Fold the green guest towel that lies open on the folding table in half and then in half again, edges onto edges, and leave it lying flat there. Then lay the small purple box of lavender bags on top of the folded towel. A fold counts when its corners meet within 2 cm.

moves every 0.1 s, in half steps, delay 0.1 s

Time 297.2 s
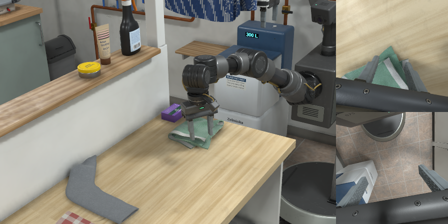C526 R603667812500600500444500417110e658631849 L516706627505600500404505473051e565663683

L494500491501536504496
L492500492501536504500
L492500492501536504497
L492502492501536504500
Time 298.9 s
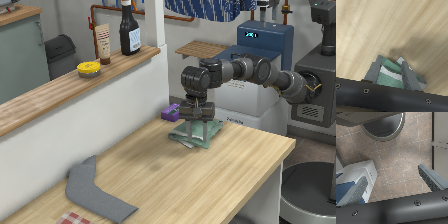C526 R604667812500600500444500417110e658631849 L513706624500600500403500523041e566666678

L502520499492480502509
L504524501492476500500
L504524501492478500500
L500526500
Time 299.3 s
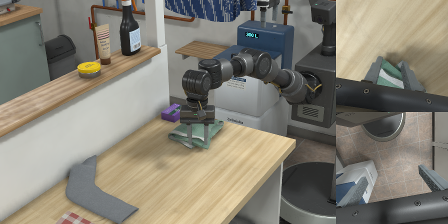C526 R604667812500600500444500417110e658631849 L514711623500600496401501510041e567662681

L500524500498496501500
L501514502
hold
hold
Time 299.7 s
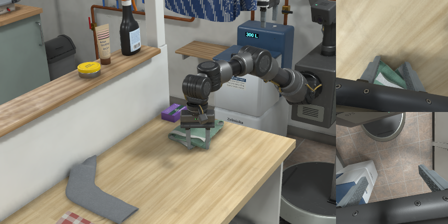C526 R604667812500600500444500417110e658631849 L514714624500600494400500507050e567661683

L500502500
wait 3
L500502500
L500504500502500501495
L500504500502498501500
L502504499500496500493
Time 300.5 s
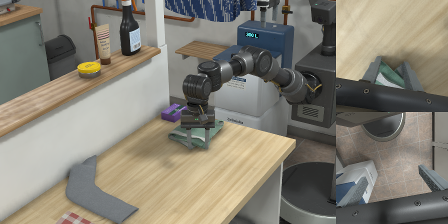C526 R604667812500600500444500417110e658631849 L514714624499600495400500506045e568661682

L504504499
L504502499500496500495
hold
L501504498500496500494
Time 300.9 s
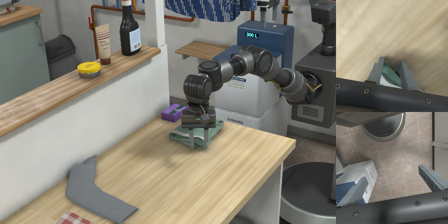C526 R604667812500600500444500417110e658631849 L514714624499600495400499503034e568660682

L502504499499494498500
L504504499499494498495
L504504499500494500500
L503502497500492500495
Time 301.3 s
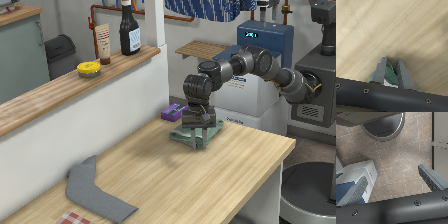C526 R604667812500600500444500417110e658631849 L515714623500600495400500500023e568660683

L503504497500490500500
L501504498500490500494
L502502499500488500500
L502504499499486498500
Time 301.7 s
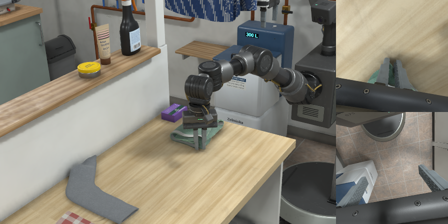C526 R604667812500600500444500417110e658631849 L515714623500600495400499492013e568660682

hold
hold
hold
L502480499500498500500
